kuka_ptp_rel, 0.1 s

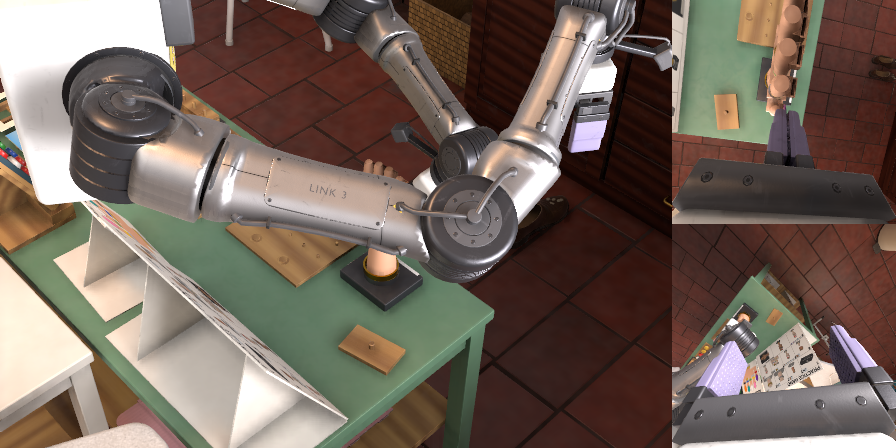R joints 75 21 -56 84 71 -115 54, 590 -122 560, 0 0 -100, 0 -100 0, 94. L joints 62 13 -96 77 73 -104 14, 453 82 250, -30 42 -86, 82 57 0, 1. Torso joints 621. Camera 157 -1083 1350, 9 71 -69, 99 -14 -2

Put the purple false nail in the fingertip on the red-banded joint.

L: PTP_REL {A1 -0.07, A2 -0.17, A3 -0.02, A4 -0.30, A5 -0.06, A6 0.09, A7 -0.10}
L: GRIP(0.0)
